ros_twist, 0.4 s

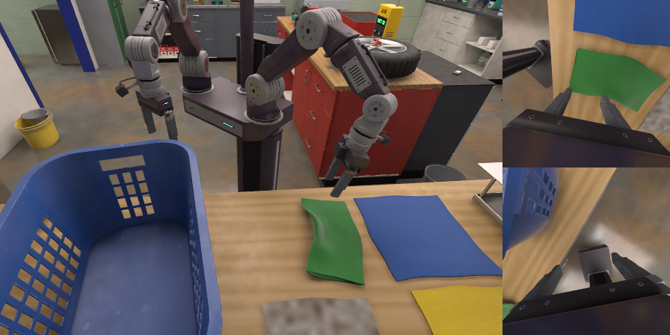R 404 45 1108, 0 0 -100, 0 -100 0, 110. L 168 541 1029, 17 -18 -97, 77 64 1, 64. Camera 779 731 1570, -60 -50 -63, -65 76 1

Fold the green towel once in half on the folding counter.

right_twist: {linear: {x: 0.000, y: 0.000, z: 0.000}, angular: {x: 0.00, y: 0.00, z: 0.00}}
right_gripper: {position: 0.110}
left_twist: {linear: {x: -0.060, y: -0.051, z: -0.177}, angular: {x: 0.10, y: -0.11, z: -0.13}}
left_gripper: {position: 0.064}
